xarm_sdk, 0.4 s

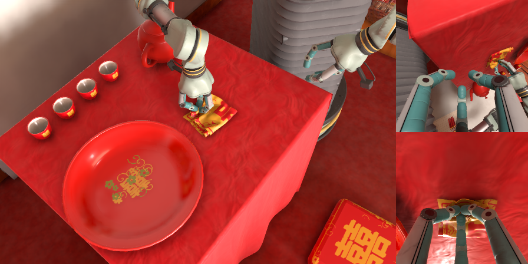R 467 -433 21, 2 1 -100, -22 98 1, 2, tips 0 -12 144, 7 1 144, -8 2 145. L 460 -120 104, -24 -58 -78, 87 -49 9, 30, tips 0 23 147, 20 -12 146, -20 -12 147. Camera 1092 -439 831, -55 -1 -83, 10 99 -7
right.set_servo_cartesian([467.0, -433.3, 21.1, 179.4, 1.1, -167.5])
right.set_gripper_position(15)
right.move_thumb(0.0, -12.2, 143.9)
right.move_index(7.3, 1.2, 144.1)
right.move_middle(-7.8, 2.2, 144.6)
left.set_servo_cartesian([459.9, -119.7, 103.7, 173.2, 38.3, 56.5])
left.set_gripper_position(179)
left.move_thumb(0.0, 22.7, 146.5)
left.move_index(19.9, -11.9, 146.4)
left.move_middle(-19.9, -11.6, 146.6)

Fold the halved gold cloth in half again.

right.set_servo_cartesian([468.7, -431.5, 17.7, 179.4, 1.2, -167.4])
right.set_gripper_position(53)
right.move_thumb(0.0, 2.5, 135.2)
right.move_index(-15.4, -8.7, 127.3)
right.move_middle(15.1, -8.5, 127.7)
left.set_servo_cartesian([459.6, -119.7, 103.8, 173.1, 38.3, 56.5])
left.set_gripper_position(181)
left.move_thumb(0.0, 22.9, 146.4)
left.move_index(19.8, -11.8, 146.4)
left.move_middle(-19.8, -11.6, 146.6)
